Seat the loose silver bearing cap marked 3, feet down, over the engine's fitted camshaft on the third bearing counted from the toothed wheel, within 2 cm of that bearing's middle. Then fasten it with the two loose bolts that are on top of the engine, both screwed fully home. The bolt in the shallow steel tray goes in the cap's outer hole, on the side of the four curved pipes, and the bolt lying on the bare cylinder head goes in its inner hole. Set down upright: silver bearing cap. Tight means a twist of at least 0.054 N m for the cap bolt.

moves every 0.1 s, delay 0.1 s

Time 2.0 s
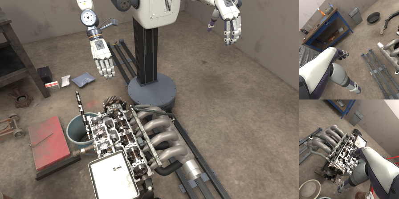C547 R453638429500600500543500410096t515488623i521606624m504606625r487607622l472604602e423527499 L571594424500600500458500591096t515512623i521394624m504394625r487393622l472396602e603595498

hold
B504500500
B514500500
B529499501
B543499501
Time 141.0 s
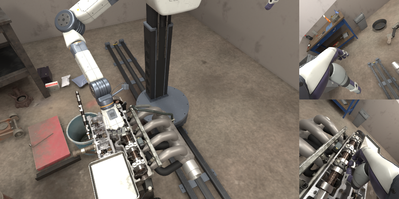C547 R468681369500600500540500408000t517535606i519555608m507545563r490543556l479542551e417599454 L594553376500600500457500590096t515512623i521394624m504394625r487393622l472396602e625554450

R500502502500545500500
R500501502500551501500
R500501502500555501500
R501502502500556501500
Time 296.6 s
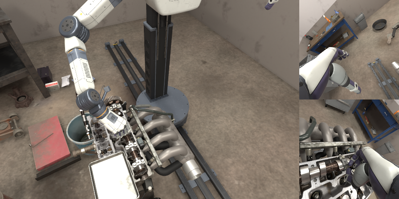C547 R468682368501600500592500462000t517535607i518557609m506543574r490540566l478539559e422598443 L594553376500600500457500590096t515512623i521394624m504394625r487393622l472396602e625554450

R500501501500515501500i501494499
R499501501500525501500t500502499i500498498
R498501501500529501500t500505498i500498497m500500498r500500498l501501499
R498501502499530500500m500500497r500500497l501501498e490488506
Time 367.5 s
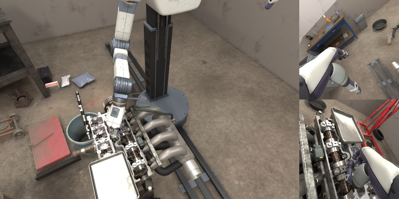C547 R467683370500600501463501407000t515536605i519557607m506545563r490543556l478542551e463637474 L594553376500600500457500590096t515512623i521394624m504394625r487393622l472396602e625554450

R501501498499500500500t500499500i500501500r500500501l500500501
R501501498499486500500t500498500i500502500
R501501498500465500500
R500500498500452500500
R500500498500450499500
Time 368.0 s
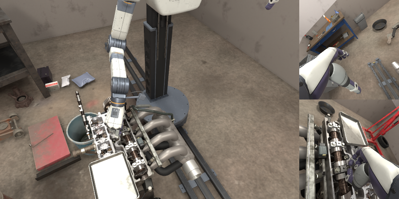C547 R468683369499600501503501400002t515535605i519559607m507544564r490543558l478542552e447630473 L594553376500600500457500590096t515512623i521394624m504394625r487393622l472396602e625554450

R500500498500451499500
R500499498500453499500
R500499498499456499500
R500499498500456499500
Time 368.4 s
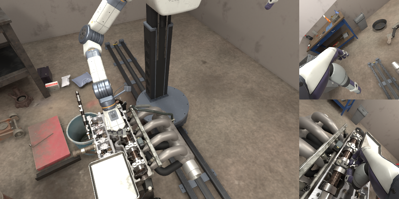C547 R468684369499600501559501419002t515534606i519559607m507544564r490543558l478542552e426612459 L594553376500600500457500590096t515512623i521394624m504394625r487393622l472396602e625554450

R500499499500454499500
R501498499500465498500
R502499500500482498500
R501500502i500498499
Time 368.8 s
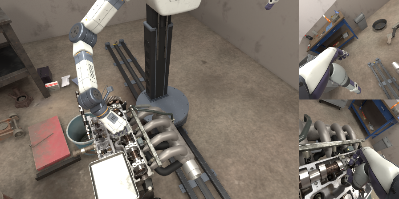C547 R468683368500600500592500461003t515534606i518560607m507544564r490543558l478542552e427609449 L594553376500600500457500590096t515512623i521394624m504394625r487393622l472396602e625554450

hold
Rt502500501i500500501m500500503r500499502l501499502
Rt503504501m500499511r500497509l501497507
Rr500498508
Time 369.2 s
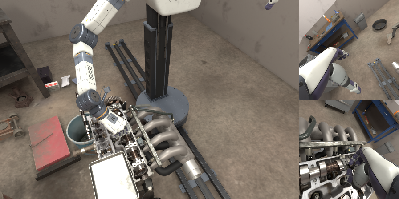C547 R468683368501600500593499462003t516534606i518560608m507544565r490542559l478541553e427609449 L594553376500600500457500590096t515512623i521394624m504394625r487393622l472396602e625554450

hold
R501501502500501501500t501500499i501498499m500501501
R501502502500513501500t501502497i501495497m500501498r500500498l500501499
R501502502500532501500t501505496i501492496m500500497r500500497l501500497e495508527
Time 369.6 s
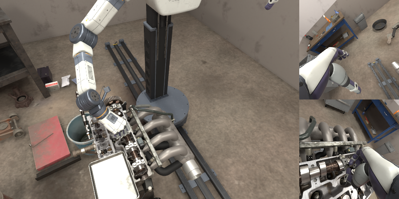C547 R468683368500600500592500460001t517536607i518561608m507543574r490540566l479539559e427609450 L594553376500600500457500590096t515512623i521394624m504394625r487393622l472396602e625554450

R500501502500544500500t501507496m500500497r500500497l501501497e506523541
R501500502499548500500m500500497r500500497e518532544
R501500502499549500500t502507497i501495498m500500497r500500497l501500498
R501500501499551500500m500500497l500500498e544541537
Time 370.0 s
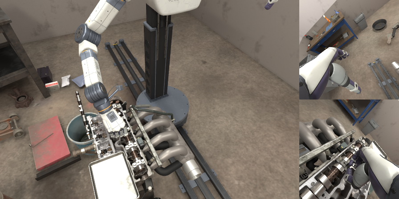C547 R468683369500600501553501415000t516536606i519557606m507544570r490540562l479540556e432619466 L594553376500600500457500590096t515512623i521394624m504394625r487393622l472396602e625554450

R501500501499552500500m500500497r500500497l500500498
R501500501499554501500m500500497l500500498
R501500501499552501500e571531510
R502500500499534501500t503507497m500500497r500501498l500501498
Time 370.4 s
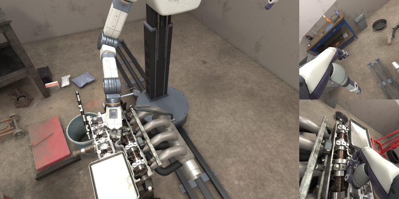C547 R467683369501600501482501402000t515536606i519557606m507544566r490540559l479540553e459635475 L594553376500600500457500590096t515512623i521394624m504394625r487393622l472396602e625554450

R502500499499514501500
hold
Rm500501499r500501499l500501499
Rt504505498i501496498
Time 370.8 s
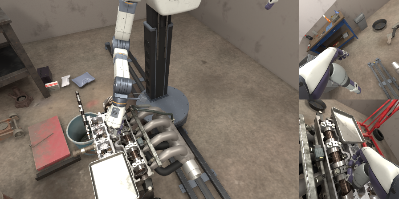C547 R467683370500600500463500407000t514536606i519557607m507544564r490541557l478541552e463637474 L594553376500600500457500590096t515512623i521394624m504394625r487393622l472396602e625554450

Rt501502499i500499499
R501500498500497500500t500499500i500501500m500499501r500499501l500499501
R501500498500478500500t500498500i500502500
R501500497499459500500
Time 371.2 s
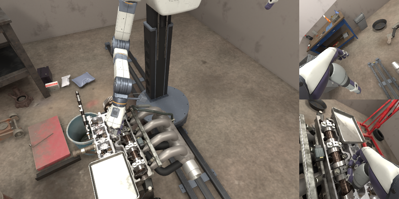C547 R468683369500600501475501403000t513536605i519558606m507544564r490541558l478541552e458635474 L594553376500600500457500590096t515512623i521394624m504394625r487393622l472396602e625554450

R500500498499451500500
R500500499499450499500
R500500499500452499500
R499499498500455499500e460457463
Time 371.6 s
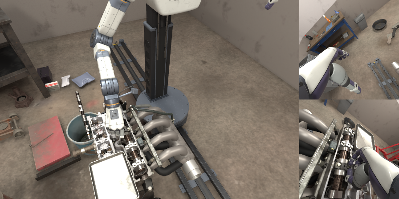C547 R468684369499600501536501407002t514535605i519559606m507543564r490541558l478540552e431619466 L594553376500600500457500590096t515512623i521394624m504394625r487393622l472396602e625554450

R499498498500456499500
R500498498500455499500
R501499498500457499500
R501499500499471498500i500498500
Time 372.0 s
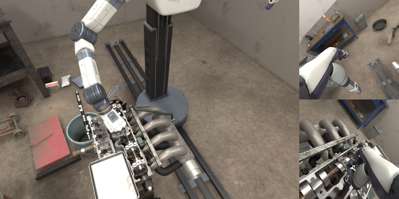C547 R468683368499600501585501447002t514534606i519560607m507543564r490541558l478540552e427609451 L594553376500600500457500590096t515512623i521394624m504394625r487393622l472396602e625554450

hold
Ri500498499
hold
Rt504504501i500499500m499500510r500500508l501499508
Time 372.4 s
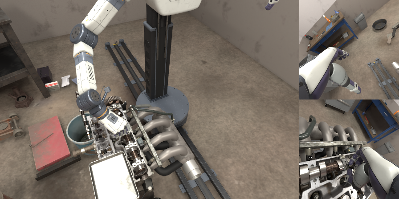C547 R468683368500600500593499462003t514534606i518560608m507543564r490541558l478540552e428609449 L594553376500600500457500590096t515512623i521394624m504394625r487393622l472396602e625554450

Ri500499500
Ri500500501
R501501502t501500499i500498499l500500501
R501501501500504501500t501502497i501496498m500501499r500500499l500500498
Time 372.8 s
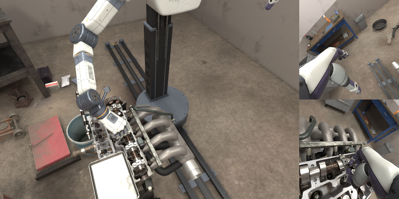C547 R468683368501600500593499462001t517536607i518561608m506543573r490541566l479539560e427609449 L594553376500600500457500590096t515512623i521394624m504394625r487393622l472396602e625554450

R501502502501521501500t501505496i501493496m500500497r500500497
R501501502500538500500t501507496i501492496l501500497e497512532
R501501502499547500500i501494498m500500497r500500497e510527543
R501500502499549500500m500500497r499500497l501501498e522534543
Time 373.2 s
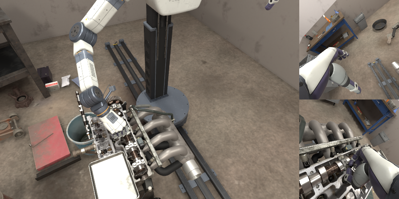C547 R468683368500600501574501432000t516536605i519557606m506543571r491541563l479539557e428614460 L594553376500600500457500590096t515512623i521394624m504394625r487393622l472396602e625554450

R501500501499549500500m500500497l500500498
R501500500499551500500i501494498m500500497r500500497l500500498e552543535
R501500500499553500500t502507497m500500497l500500498
R501500500499555501500m500500497r500501497l500501498
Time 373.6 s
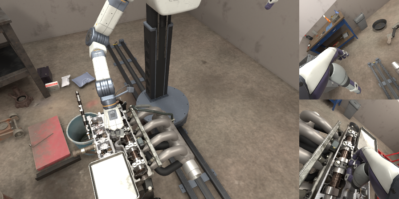C547 R468683369501600501503501400000t516536605i519557607m506543566r490540559l479540554e447630473 L594553376500600500457500590096t515512623i521394624m504394625r487393622l472396602e625554450

R501500500499546501500
R501500500499526501500t503507497i501495497m500501498l500501498
R501500499
Ri501494496r500501499
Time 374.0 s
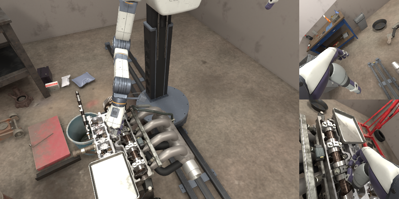C547 R468683370500600500463501407000t515537605i519557607m506544564r490541557l478541552e465637475 L594553376500600500457500590096t515512623i521394624m504394625r487393622l472396602e625554450

hold
Rt503503499i501497498
Rt500501500i500499500r500499500
R501500498499490500500t500498500i500502500
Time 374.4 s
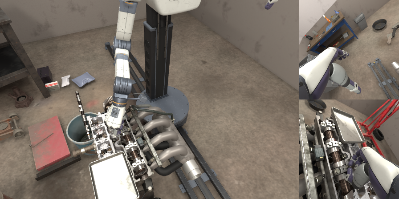C547 R468683370500600501463501407000t514537605i519557607m506544563r490542557l478541551e465637474 L594553376500600500457500590096t515512623i521394624m504394625r487393622l472396602e625554450

R501500497499470500500
R500500498499454500500
R499500498500449500500
R500500498500451499500
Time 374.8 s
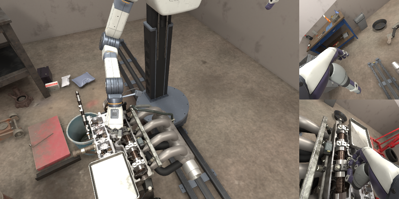C547 R468684369499600501518501402002t515535605i519559607m506544563r490541557l478541551e442627471 L594553376500600500457500590096t515512623i521394624m504394625r487393622l472396602e625554450

R500499498500453499500t500499500e449456466
R500499498499454499500
R500499497499454499500
R500499498500454499500t500501500
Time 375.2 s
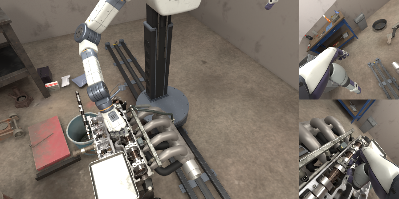C547 R468684369499600500575501434003t515534605i518559607m506544563r490541557l478541551e426612457 L594553376500600500457500590096t515512623i521394624m504394625r487393622l472396602e625554450

R501499499500464498500
R501499500500480498500
Ri500499500
hold
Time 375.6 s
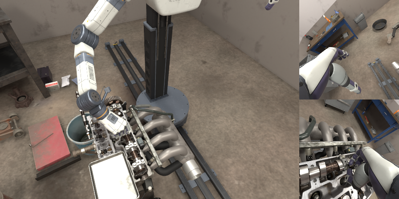C547 R468683368501600500593500463002t515535605i518560608m506544563r490541557l478541551e428610449 L594553376500600500457500590096t515512623i521394624m504394625r487393622l472396602e625554450

hold
Rt503504501i500500499m500499511r500499509l501498508
R501500502500501501500i500500499
Rt502500500i500498499
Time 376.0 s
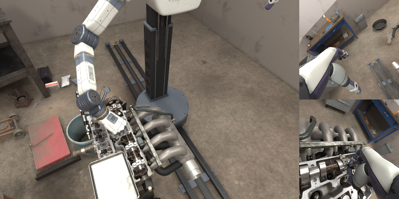C547 R468683368500600500593500462001t516536607i518561608m506543572r490540564l479539558e428610449 L594553376500600500457500590096t515512623i521394624m504394625r487393622l472396602e625554450

R501500502500504500500t502501498i501495498m500501501r500501501l500500501
R501501502500521500500t501503497i501493498m500500497r500500497l500500498
R501501502500540500500t501503498i501495498e501517536
R500500502499548500500m500500497r500500497l500500497e514530546
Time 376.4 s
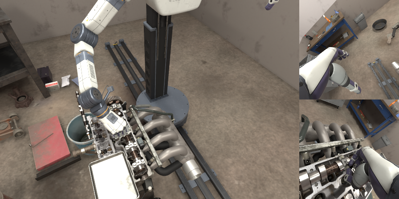C547 R468683368500600501578501438000t516535605i519557606m506543571r490540563l479539557e427612456 L594553376500600500457500590096t515512623i521394624m504394625r487393622l472396602e625554450

R500500502499549500500t502504499i500498500m500500497r500501497e526535544
R500500500499550501500m500500497l501501498
R500500500499552501500t501504498i501496498m500500497r500501498l501501498
R500500500499553501500t501505498i501495497r499501498e570542526
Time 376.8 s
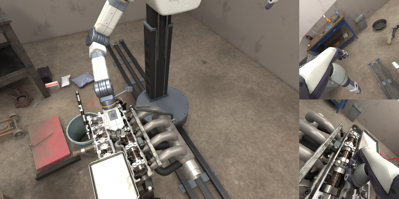C547 R468683369500600501520501402000t517536605i519557607m506543567r490541560l479540555e442627471 L594553376500600500457500590096t515512623i521394624m504394625r487393622l472396602e625554450

R500500500499554501500t501506498i501494497m500501498r499501498l500501498e575535515
R500499500499544501500t501507498m500501498r500501498
R501499500499523501500m500501498r500501498l500501498
R501500499m500501498r500501498
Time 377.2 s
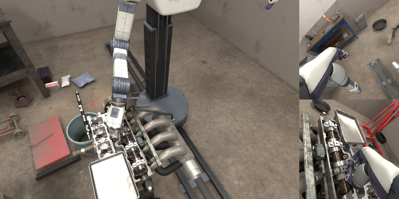C547 R468683370500600501464501407000t514537605i519557607m506544565r490542558l479541553e465637475 L594553376500600500457500590096t515512623i521394624m504394625r487393622l472396602e625554450

Rt504506497i501493496m500501498
hold
Rt502503499i501496498
Rt500500501i500499500m500499501
R501500498499489500500t500498500i500502500
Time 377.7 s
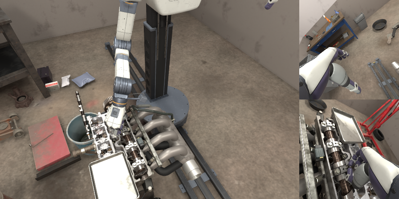C547 R468683370500600501463501407000t514537605i519557607m506545563r490543557l479541552e465637474 L594553376500600500457500590096t515512623i521394624m504394625r487393622l472396602e625554450

R501500498499468500500t500497500i500503500
R500500498499453500500
R499500498499450500500
R499499498500451499500
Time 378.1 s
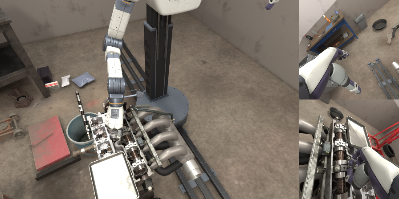C547 R468683369499600501510501401003t514534605i519560607m506544564r490543557l479541552e442627471 L594553376500600500457500590096t515512623i521394624m504394625r487393622l472396602e625554450

R500499499500452499500
R500499499500454499500e469464465
R500499498499455499500t500501500
R501499498500454498500
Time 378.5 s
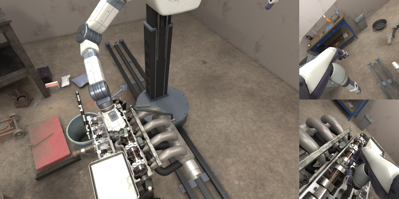C547 R468684369499600501571501429003t514534605i518560607m506544564r490543557l479541552e427612457 L594553376500600500457500590096t515512623i521394624m504394625r487393622l472396602e625554450

R501498499500465498500
R501498500500482499500
Ri500498499
hold
